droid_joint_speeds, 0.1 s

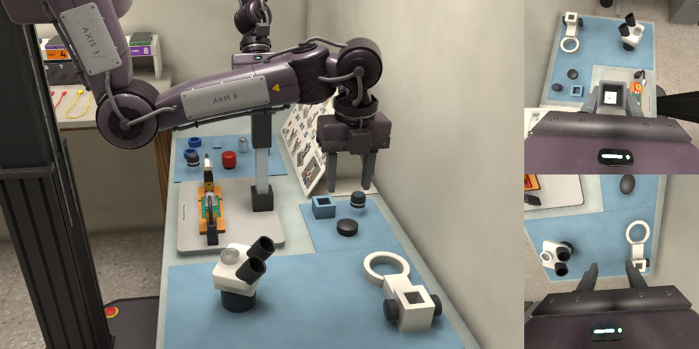R joints 11 4 2 94 16 -105 72, 501 -280 237, 0 0 -100, 100 0 0, 50. L joints 79 44 -110 113 -33 -2 -119, 386 6 267, 1 -59 -81, -100 -1 0, 42. Torso joints 887. Base. Camera 269 -968 655, 10 86 -49, 99 -12 -1

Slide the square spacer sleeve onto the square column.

[0.00, 0.00, 0.00, 0.00, 0.00, 0.00, 0.00, 0.54, -0.06, -0.03, -0.02, -0.06, 0.05, -0.01, -0.05, 0.77, 0.000, 0.000, 0.000, 0.00]
